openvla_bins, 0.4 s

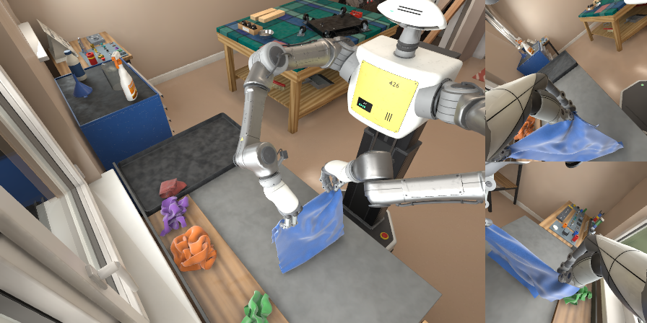R 142 180 876, 7 70 71, 59 55 -60, 0, tips 17 42 135, 26 53 135, 6 53 136, -11 52 131. L 309 84 951, 6 68 73, 59 56 -58, 0, tips 17 -43 136, 28 -54 136, 8 -55 136, -11 -51 131. Base. Camera 1061, -7 -69 -72

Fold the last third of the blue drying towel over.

117 130 153 128 128 128 1 128 128 128 128 128 128 128 128 128 128 128 128 118 130 153 128 128 128 0 128 128 128 128 128 128 128 128 128 128 128 128 128 128 128
